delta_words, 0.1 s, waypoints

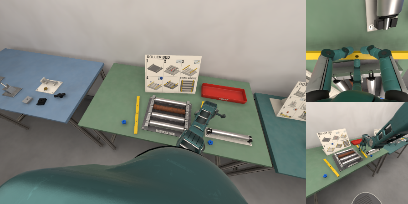R 340 814 403, -6 100 2, -79 -3 -61, 25, tips 0 -19 151, 16 9 151, -22 12 153. Base. Camera 861, 0 83 56, 100 0 0

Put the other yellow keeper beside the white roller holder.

R right 7 down 21 near 2 tipaway 0 close 14t500504499i495497497m512493495 B500500499
